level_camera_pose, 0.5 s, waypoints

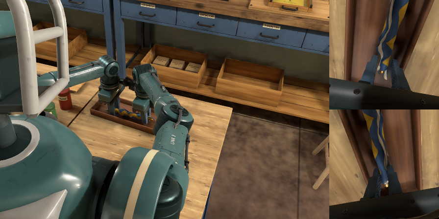R -39 784 905, 3 99 10, 38 -10 92, 15. L -162 791 957, 4 99 10, -39 11 -92, 27. Base. Camera 816, 2 63 77, 100 -4 0
R490696476503599510538490592015 L460698489504599510461511408027 B500500500

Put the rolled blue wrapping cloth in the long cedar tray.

R491696478505599512538488592012 L460697491505599511461512409030
